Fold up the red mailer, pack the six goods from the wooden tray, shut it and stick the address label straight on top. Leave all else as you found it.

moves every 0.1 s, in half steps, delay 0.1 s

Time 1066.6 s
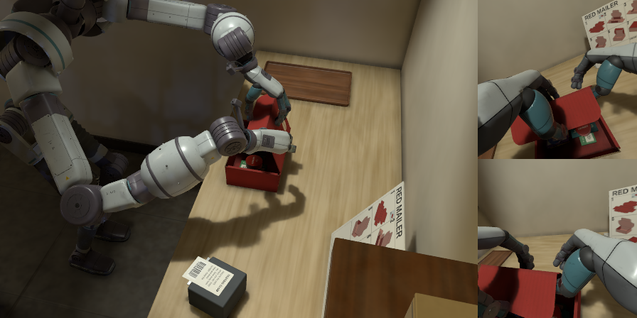C542 R533747544515569570598501478044t520518653i529581655m506584654e398760487 L524740566493599487401494511069t519487654i530398655m506398655e486718686

Rt504485499i501515500m500513500 Lt501500500
Rt504484498i500514500m500512500 Lt503497500i500502500m500502500
Rt504484498i500513500m500512500 Lt503494500i500504500
Rt506483498i500512500m500511500
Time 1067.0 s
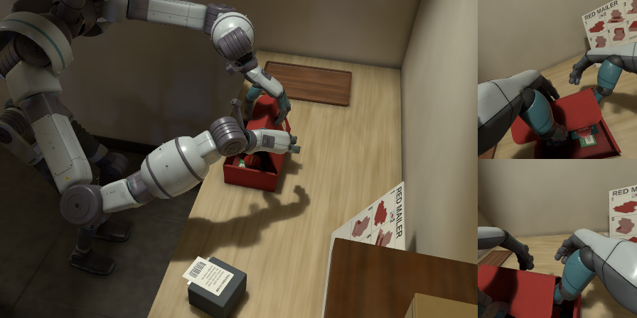C542 R533747544515569571598501478078t522501652i530600655m506600655e398760487 L524740566493599487401494512069t519489653i530399655m506399655e486718686

Rt504485498i500511500m500511500 Lt503498500i500498500m500498500
Rt507485498i500511500m500511500 Lt503498500
Ri500509500m500510500 Lt504498500
Rt506494499 Lt505497500i500499500
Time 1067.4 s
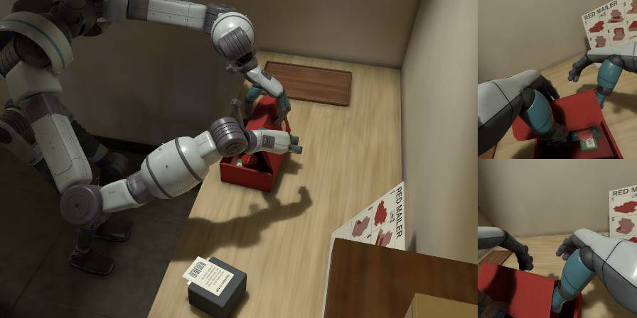C542 R533747544515569571598501478109t523484650i530614655m506614655e398760487 L524740566492599487401494512070t519489653i530398655m506398655e486718686

Rt502499500 Lt505496500
Rt501502501 Lt504495500
Rt500504501 Lt504495500
Rt501504501 Lt504494500
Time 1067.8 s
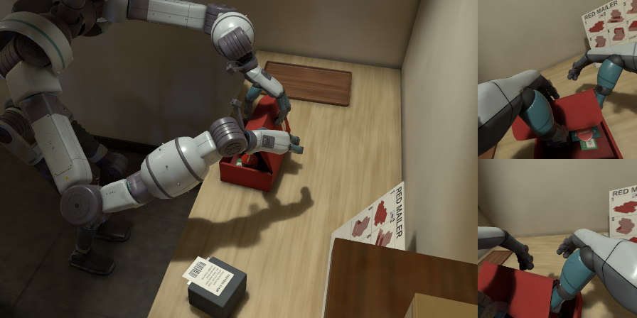C542 R533747544515569571598501479115t523483650i530618655m506618655e398760487 L524740566492599487401494512070t520488653i530398655m506398655e486718686

Rt501505501
Rt502506501
Rt502508502
R497496497 Lt504495501
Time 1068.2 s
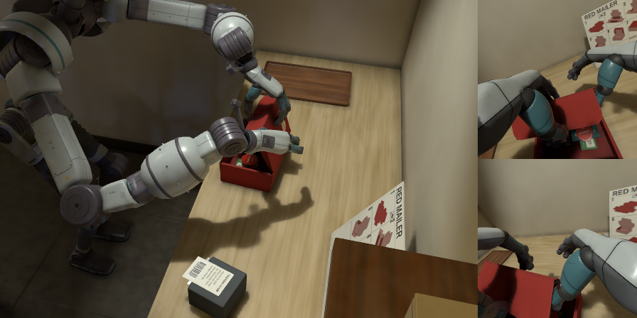C542 R533747544515569571598501479108t521490652i530618655m506618655e398759487 L524741566493599487401494512069t521487653i530398655m506398655e486718686

R493484481
R492470461
R489460443 Lt502496500
R485458432t503499500 Lm500501499
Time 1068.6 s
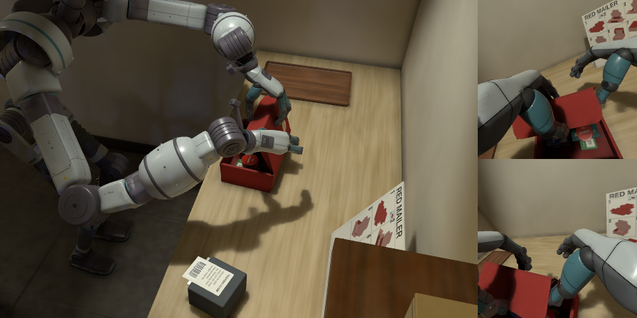C542 R532744540515569571598501478102t521495653i530618655m506618655e397758485 L525740566493599487401494512067t523485654i530398655m506397655e486718686

R481456421t500497500 Lt501498500
R483454416t498496500 Lt500498500
R483456416t498498500 Lt500499500
R487464433 Lm500502500
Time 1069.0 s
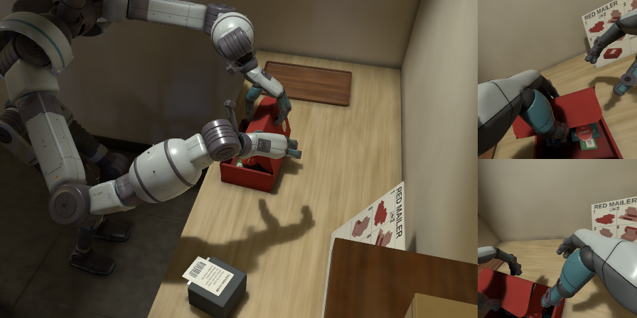C542 R528733522515569570597501478106t523491653i530618655m506618655e393750478 L525741566493599487401494512067t523484654i530398655m506397654e486718686

R493480462t499502500
Rt499502500 Lt500500499
Rt500503500 Lm500502500
Rt500503500 Lt499500500
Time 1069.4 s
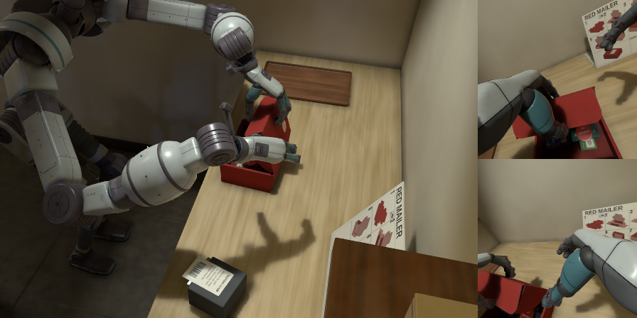C542 R527730515515569570598501478105t521493653i530618655m506618655e392748477 L525741566493599487401494512067t522485653i530398655m506397654e486718686

R500500500t500503500 Lt499500500
R500502500497498500500t500502500 L502502501500502500500t499499500i500502500m500501500
R508510499486482498500t500502500 L503498505500510500500i500505500m500499500
R520520499473466495500 L505494512498520499500t500499500
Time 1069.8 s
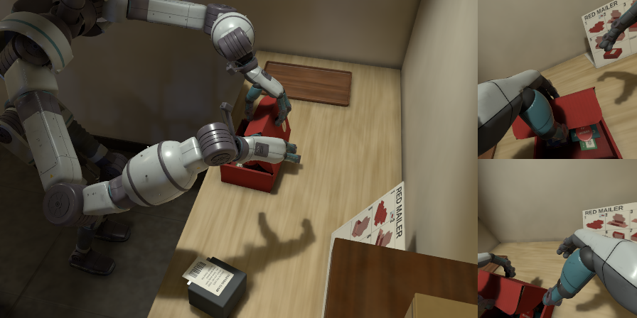C542 R527730515515570570598501478101t522497653i530618655m506618655e393748477 L525741566493599487401494512068t522486653i530398655m506398654e486718686

R526526501468458494500 L507494517498524499500i500505500
R523528501466456494500 L503500518500522500500i500505500
R520528501466456494500 L491508513500516500500t499493500i500504500m500502500
R520528499466456494500 L485514511t499492500
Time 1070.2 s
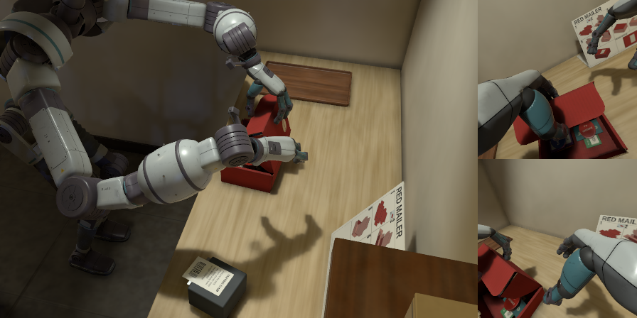C542 R531736514498585553599495511100t522498653i530618655m506618655e406741480 L525740568491599488404495528066t522487653i530403655m506397654e485719692

R520530501467456492500 L489512506t499492500m500503500
R522534508467456492500 Lt500494500i500504499
R527546521467454495500 Lt500494500i500505499m500502500
R532556533471456496500 Lm500502500
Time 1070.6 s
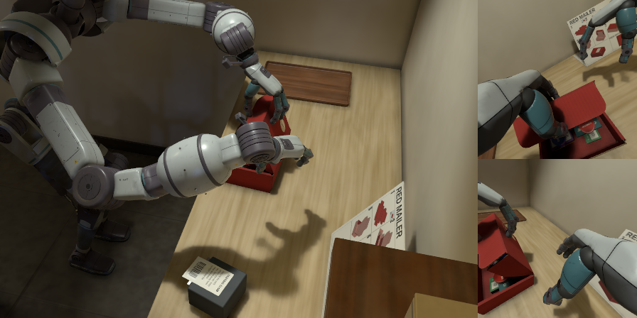C542 R534743514490594532592496540100t522498653i530618655m506618655e414737484 L523741569491599488405495530061t522483653i530404655m506400654e485720694

R536566553480462499500
R536570565487468502500e552498550
R534568571495470503500e552500553
R529562573497470503500
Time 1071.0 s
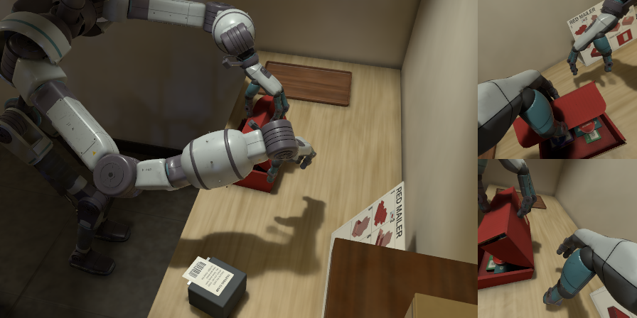C542 R542758525484598512574504567100t522498653i530618655m506618655e428735496 L523741569491599488405495530058t522482653i530405654m506401654e485720694

R527556576500470503500
R525546575503470503500
R524544576506468502500 L499502502
R522542575506468502500
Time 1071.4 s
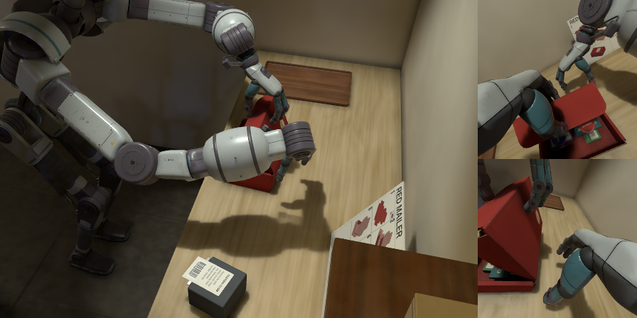C542 R547769540479597510557504582100t522498653i530618655m506618655e439736511 L523741569491599488405495530058t522481653i530405654m506401654e485720694

R522540575504468501500 Lt500495500i499505500m500502500
R519536570504470501500
R508532555502482501500
R495524536
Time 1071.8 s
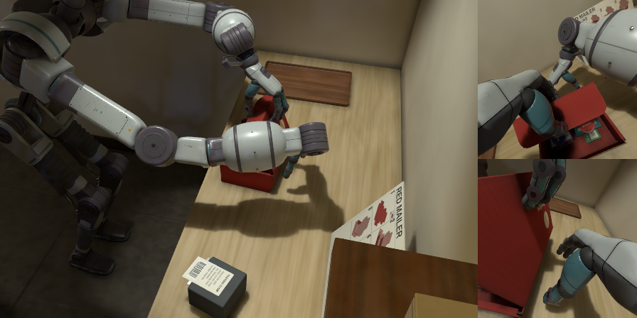C542 R551778556475597509537501593100t522498653i530618655m506618655e448733525 L523741570491599488405495530056t522481654i530406655m506403654e485720694

R486524528 Lt500493499i500505500m500502500
R488520524
R493514518
Lt501494500i500503500m500502500
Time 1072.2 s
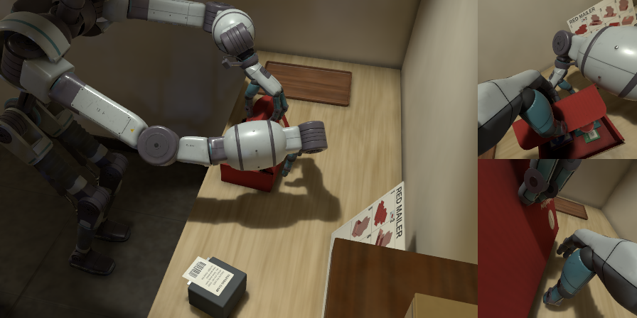C542 R548782561475597507537502593100t522498653i530618655m506618655e446738525 L523741570491599488405495530051t521478653i530410655m506404654e485720694

L503502500t501494500i500503500
Lm500502500
Li500503499
hold
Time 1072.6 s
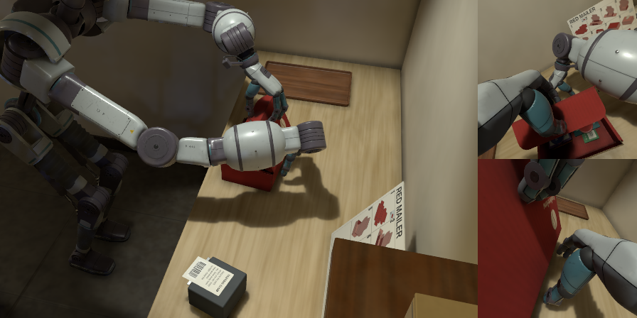C542 R548782562475597508537502593100t522498653i530618655m506618655e446738525 L523741570491599488405495530048t521477653i530411655m506406654e485720694

R494500498 Lt501496500i500502500
R485500493500502500500 Lt501498500i500501500m500499500
R479500487
R478502486500504500500e478514468 Lt500499500i500500499
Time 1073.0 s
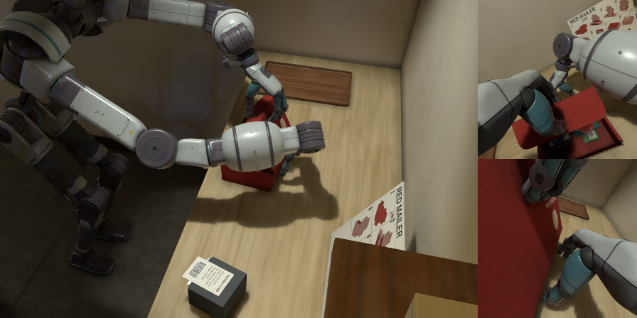C542 R547782561476597508537502593100t522498653i530618655m506618655e445740523 L523741570491599488405495530048t521477653i530411655m506407654e485720694

R485500490 L493512505498502493500m500499500
L482524511496504486500t501500500e491514535
R499500502502500501500 L472536518493504478500i500500501
R499500502t501499500 L469538518491502471500
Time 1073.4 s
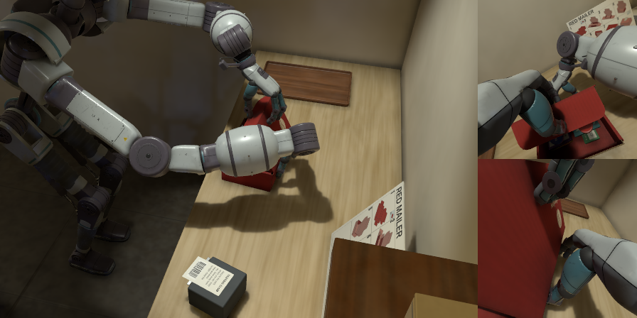C542 R544782559476597508539502592099t521498653i530618655m506618655e441742519 L521744571497599486405502532050t522478654i530410654m506405654e483722699

L470542516489500470500t498499500
L471540512489500470500
R500502500 L474542512491500471500
Rt502499500 L477542509491500471500e477540533
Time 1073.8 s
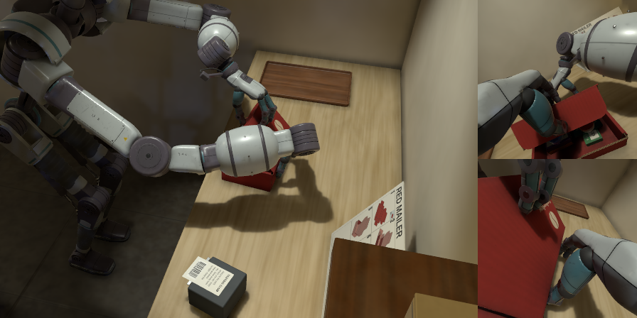C542 R544782559476597508539502592100t520498653i529618655m506618655e441742519 L515751573518596479408524531051t523479654i530410655m506405654e479732708

Ri501500500 L479540509491500471500e475540532
L481538507491500471500e474544527
Rt503499500 L486530507493500478500e477536520
L495518503e488518511
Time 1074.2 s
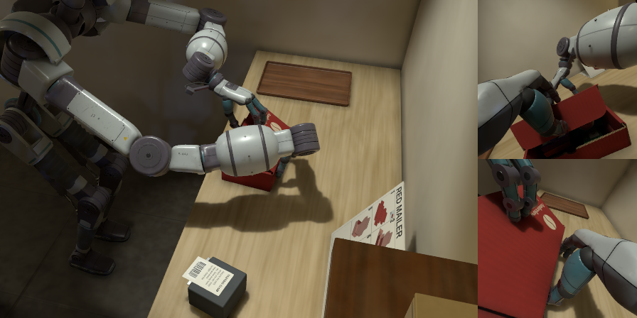C542 R544782559476597508539502592100t520498653i529618655m506618655e441742519 L511758575537589473415544529051t522479654i530410655m506405654e474739713

hold
hold
Ri501500500 L502504501500500497500
L499514502496500489500
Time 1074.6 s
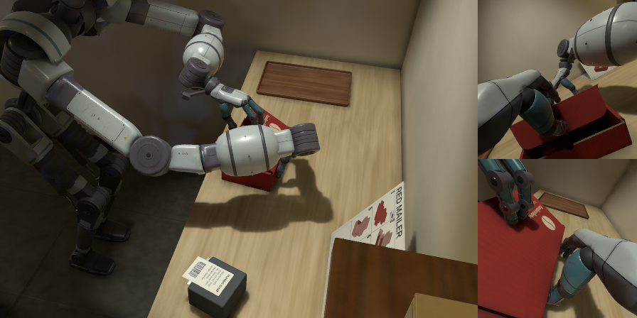C542 R544782559475597508539502592100t521498653i530618655m506618655e441741519 L511759575539588472416547528052t522479654i530410655m506405654e473740713

L495524503493500481500t499498499
Rt503499499i501500499 L492530503493500478500
L490530505494500479500
L490528505494500482500e481528513
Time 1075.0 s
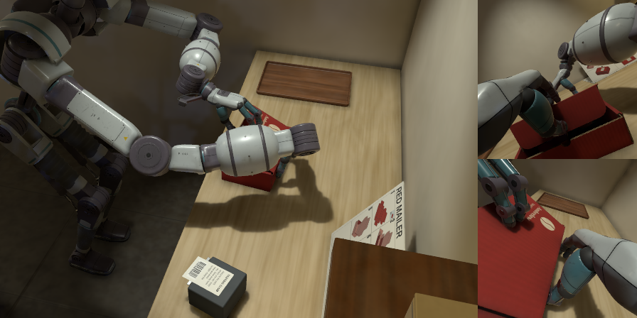C542 R544782559475597508539502592100t521498653i530618654m506618655e441741519 L509763575550581468423558526051t522479653i530410655m506405654e469747715

Ri501500500 L492524503493500483500e484522513
L496516502496500489500e489516506
Rt502499501 Lt499497500i500502499
Ri501500501 Lt499499500
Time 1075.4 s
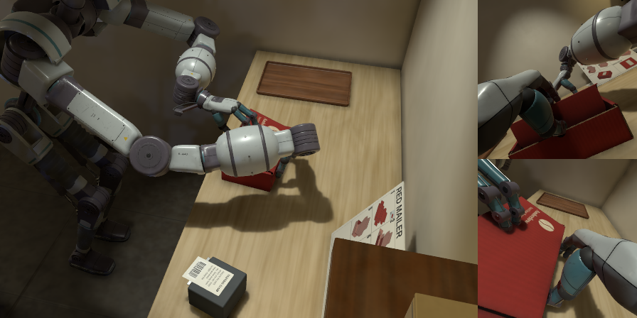C542 R544782559476597508539502592100t521497652i530618654m506618655e441742519 L508766576557575466428565524050t522477653i530408655m506405654e467750717

L502504501
hold
L503502503502500504500t500499500i500503500
L503498503505500515500i500504500m500501500
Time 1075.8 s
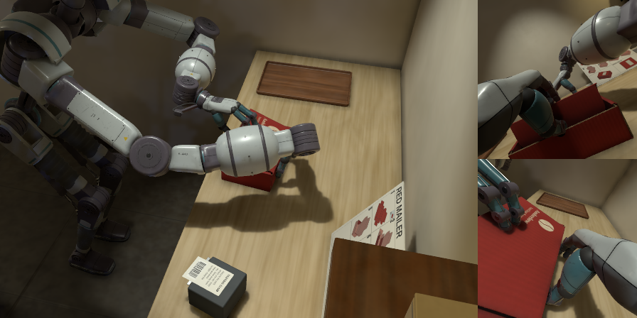C542 R544782559475597508539502592100t522497653i530618655m506618655e441742519 L508766576555576466427564525050t521477653i530408655m506405654e467750717

L503494503510500525500i500503500
Rt502500500 L503492503511500530500e522464493
L500494503511500530500e523464491
L497494503511500530500t500496500
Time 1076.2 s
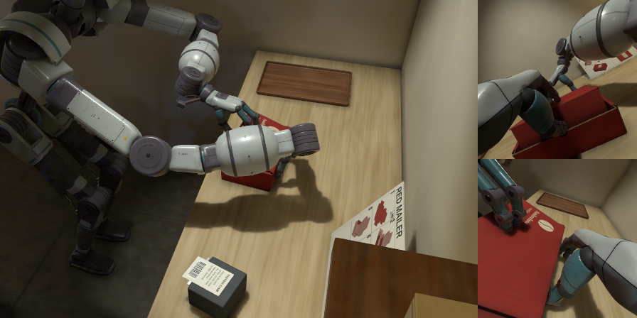C542 R544782559476597508539502592100t522498653i530618655m506618655e441742519 L508765576540587471417547529052t521479653i530409655m506404655e471743715

L496498505509500529500
Rt501500500 L495500503511500528500t500496500
Ri499500500 L492504503511500528500t500499500e513476488
L490508502509500526500t500502500i500496500m500504500e512480489
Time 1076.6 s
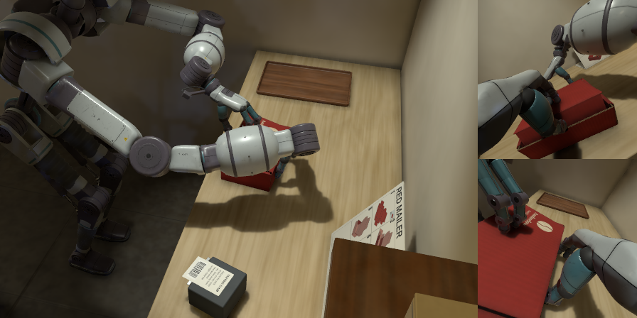C542 R544782559475597508539502592100t523498653i531618655m506618655e441742519 L506766577521595478409527532048t521475653i530411655m506403655e474739713

Rt499500500 L489512504507500522500t500502500m500505499e508488491
L492518503506500518500m500505499
Rt499500500 L496518502504500514500
L496522502504500511500m499503500
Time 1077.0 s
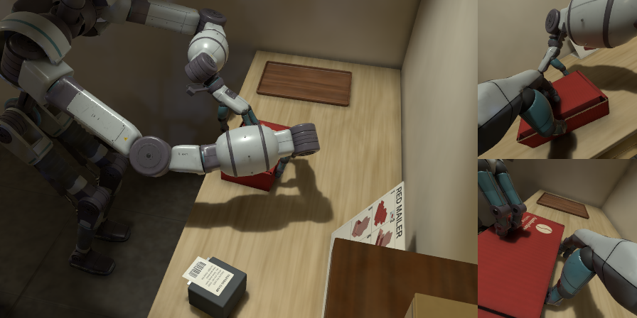C542 R544782559475597508539502592100t522497653i530618655m506618655e441742519 L503769578508598482406514533050t521477653i530407655m506407654e475738712

L499518502
hold
Lm500501501
hold
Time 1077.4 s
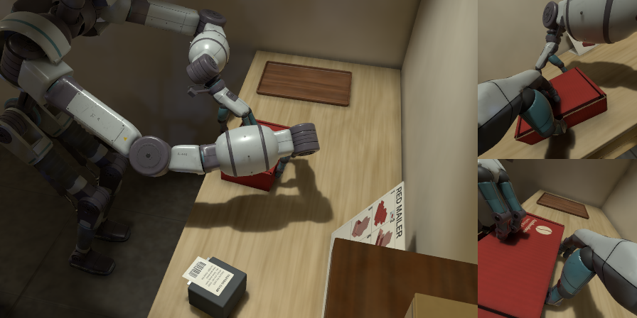C542 R544782559475597508539502592100t522498653i530618655m506618655e441742519 L503770578507598483406512533049t521477653i530407655m506408654e475738711

hold
R510484485498508499500t500503500i500498500m500497500 L500486500t500497500i500503500m500502501
R515464468495516496500t500506500i500494500m500494500 L500464500t500495500i500505500m500504501
R504438453494524492500t500509500i500491500m500491500 L501454498i500505500m500505500e512472495
R488422447495528488500t499511500i500489500m500489500 L503462503502502501500t500496500i500505500m500505500
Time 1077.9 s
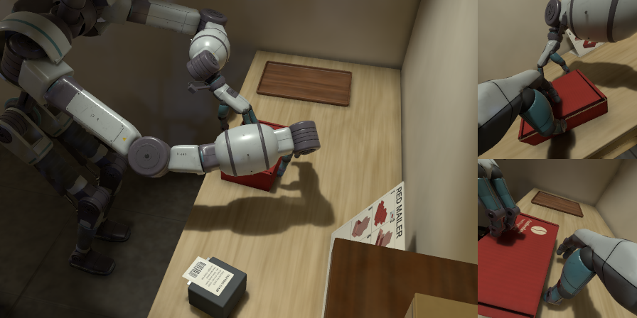C542 R546775554479597508548503588089t522503653i530613655m506613655e439740514 L503765578506598483406511533042t521473653i530411655m506411655e476735711

R474412441496532483500t499511500i500489500m500489500 L517466523501516496500t500496500i500505500m500505500
R464414437496536480500t500511500i500489500m500488500 L534468546499530492500i500505500m500505500
R444424436499538480500t500510500i500489500m500489500 L547468562499538489500t500496500i500505500m500505500
R423438430501540477500t500509500i500489500m500489500 L549468566499542489500t500496500i500505500m500505500
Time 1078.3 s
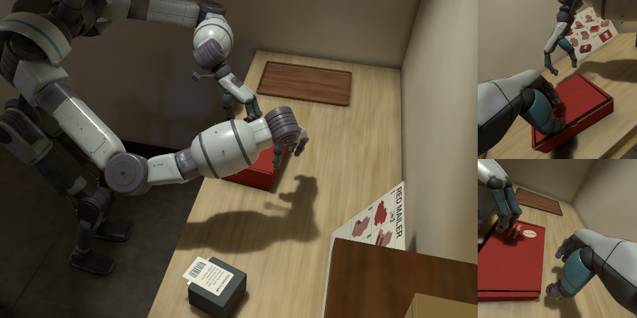C542 R539757541494600508569498572063t521516653i530599655m506599655e423742495 L509758586508598483414515549032t522470653i530417655m506417655e474729723

R402460423505542476500t500509500i500489500m500489500 L549466563499544489500t500496500i500505500m500505500e468452592
R391474419508544475500t500509500i500489500m500488500 L550466562499544489500t500496500i500505500m500505500
R386484420508542475500t500509500i500494500m500494500 L550466562498542490500t500496500i500506500m500505500
R390486426507540477500t500509500i500494500m500495500e323504426 L551470560498540490500t500496500i500506500m500505500
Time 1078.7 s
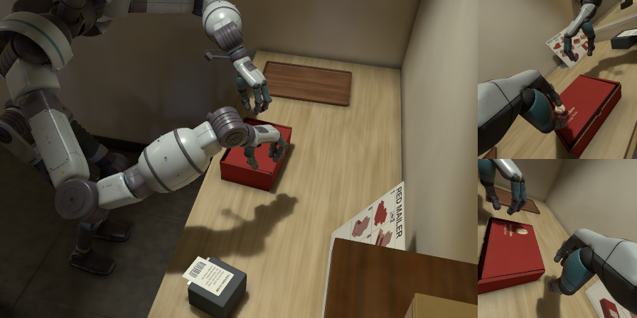C542 R518750524516598510586481547039t521526653i530586655m506586655e390749476 L519751599510598480436521574021t522465653i530423655m506424655e467720739

R400488435506536478500t500506499i500494499m500497499 L546472553498536490500t500495500i500506500m500505500
R413490441506532481500t500499500i500498500m500498500 L539476547499530492500t500495500i500506500m500505500
R424494445506530484500t500501500 L533482539500526494500t500495500i500506500m500505500
R437498451502524486500t500505499i500497499m500498499e386460467 L521488521500516497500t500495500i500506500m500506500
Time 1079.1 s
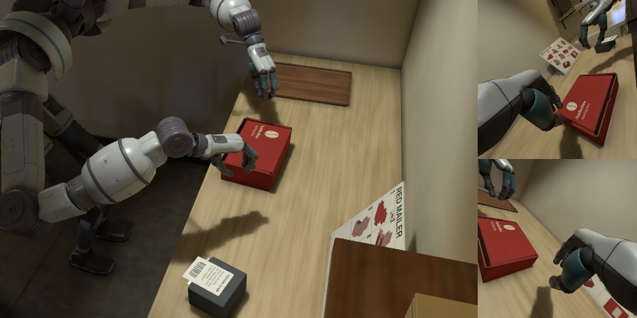C542 R501747513532594508591467526032t521531653i530582654m506583654e364747467 L527746608512597478454525585011t522460653i530430655m506429655e464715746

R449502458500520487500t501514497i500492498m500496498e403456474 Lt499495500i500505500m500506500
R453502462501518490500t500501500i500501500m499500500 L502500501500500500500t499495500
R455502464501518490500i500504501m500502501 Lt500495500
R456504462499520489500 Lt500495500
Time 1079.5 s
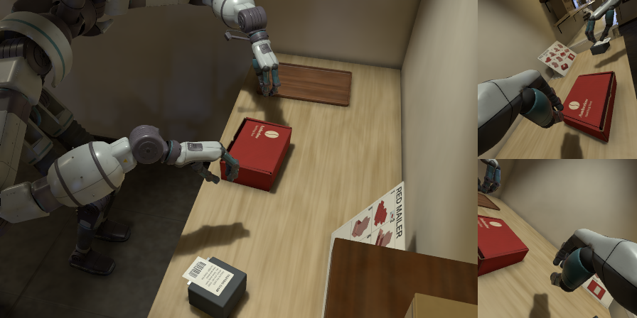C542 R489747503543590503590457510026t521536653i530581654m505582654e338738461 L529745610511597477458526587000t521454653i530435655m506435655e463714747

R458506463498518487500e432520515 Lt500495500
R460508463498518487500e441560534 Lt500495498i500504498m500502499
R460510460498518487500e445582548 Lt501488495i499509496m500504497
R459510459498518487500e447576552 Lt502484494i499512495m500505497
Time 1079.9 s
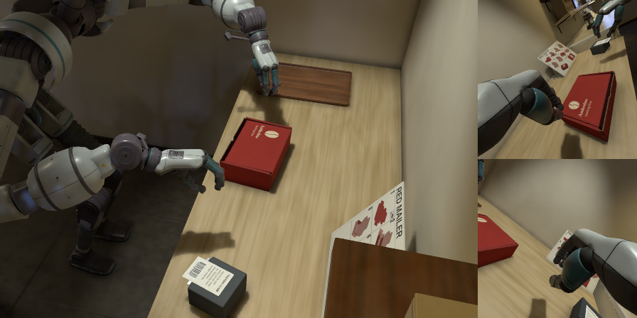C542 R482747496550586497586450500030t521533653i530583655m506584654e328743465 L529745610511597477458526587000t521450653i530436655m506436654e463715747

R449514448497524485500 Lt503477491i499516493m501507497
R435522431494532479500
R423530415494538474500e406596606
R415532405492542472500e398568602
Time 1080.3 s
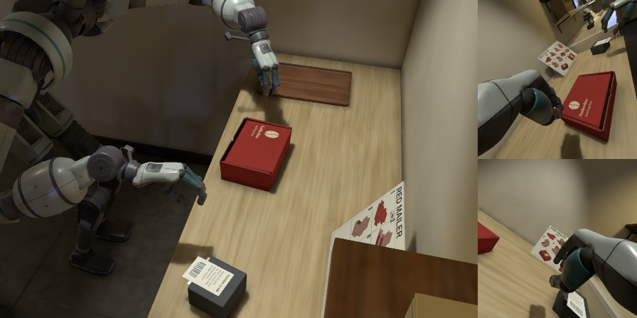C542 R468751480561577482575436483030t521533653i530583655m506584654e308766485 L529745610511597477458526587000t521448652i530436654m507439653e463715747

R420534407491542471500e417568608
R434544411491540474500e457596629
R463558423494532479500
R502568443496518489500
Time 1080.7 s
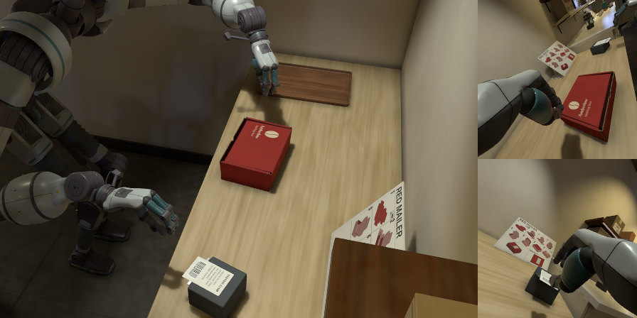C542 R455757463567565463557424470030t521533653i530583655m506584654e296777502 L528745610511597477458526587000t521448652i530436654m507439653e463715747

R530574460497508495500 L501502498
R539570470498504499500
R533554481
R518526492
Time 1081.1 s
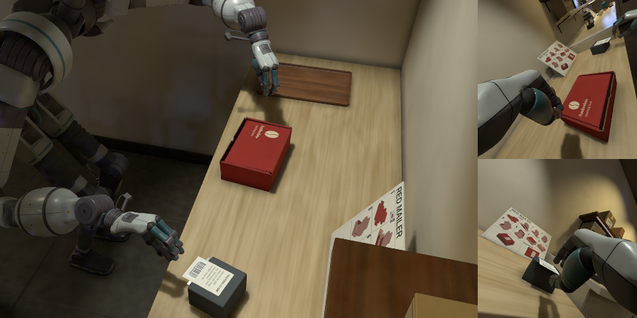C542 R461772454567562459552421468030t521533653i530583655m506584654e305791515 L529745610511597477458526587000t521448652i530436654m507439653e463715747

hold
hold
hold
R514504493
